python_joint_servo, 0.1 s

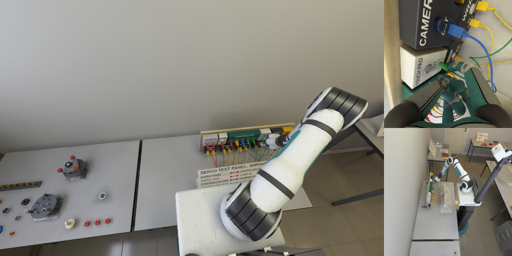R joints 54 56 104 -92 -24 -101, 478 -402 988, 51 -1 -86, -68 60 -41, 24, tips 0 33 88, 16 -5 147, -9 -8 125, -10 13 147, 19 3 102. Torso joints 937. Base. Camera 15 173 1875, 59 -9 -80, -14 -99 0
arm.servo_j([0.943, 0.976, 1.808, -1.599, -0.419, -1.760])
arm.gripper.move(0.024)
arm.move_thumb(0.000, 0.033, 0.088)
arm.move_index(0.016, -0.005, 0.147)
arm.move_middle(-0.009, -0.008, 0.125)
arm.move_ring(-0.010, 0.013, 0.147)
arm.move_little(0.019, 0.003, 0.102)
torso.move(0.937)
base.move(0.000, 0.000, 0.000)

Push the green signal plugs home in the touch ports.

arm.servo_j([0.942, 0.986, 1.802, -1.587, -0.418, -1.772])
arm.gripper.move(0.028)
arm.move_thumb(0.000, 0.028, 0.100)
arm.move_index(0.015, -0.005, 0.147)
arm.move_middle(-0.013, -0.018, 0.110)
arm.move_ring(-0.010, 0.014, 0.147)
arm.move_little(0.020, 0.006, 0.093)
